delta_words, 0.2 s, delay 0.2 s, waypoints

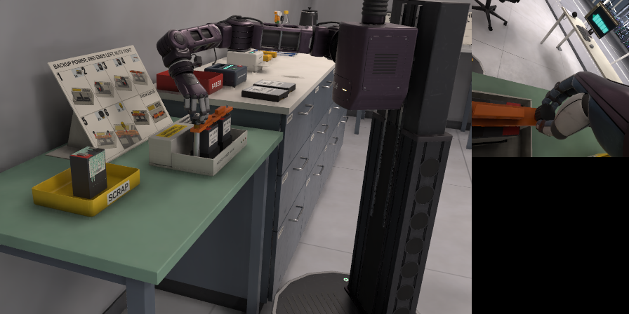R -88 339 1169, 0 100 0, 63 0 -78, 20, tips 12 22 104, 20 54 105, 5 55 105, -8 34 53, -18 33 48. Base. Camera 484, 1 35 94, 100 -4 0

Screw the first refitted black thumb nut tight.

R right 0 cw 38 close 15t504532485i498486494m499484492r500500497l500500497 B500499500
